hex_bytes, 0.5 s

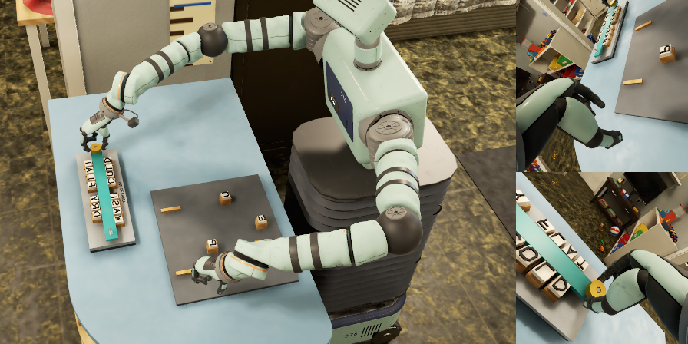R -344 1253 1263, -1 100 0, -94 -1 -33, 16, tips 14 19 105, 13 60 105, 5 37 59. L -17 1203 805, 0 100 0, 90 0 -43, 27, tips 12 -12 104, 13 -67 105, 5 -36 62. Base. Camera 1308, 5 72 69, 100 -8 0

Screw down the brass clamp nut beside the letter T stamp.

800800800800800800DFF6F78667F68E17A2803800800800800800800800800800A8F800800800800800800800800800800800800
